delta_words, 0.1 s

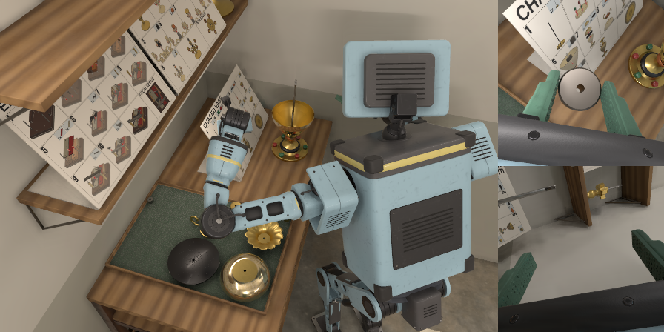R 354 933 1247, -87 -34 37, 31 -94 -13, 110. L -67 975 1055, -10 78 62, 99 0 15, 47. Base. Camera 1274, -1 74 67, 100 1 0

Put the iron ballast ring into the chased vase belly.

R right 1 L right 33 up 26 away 24 tipaway 1 cw 3 close 10 B500500500
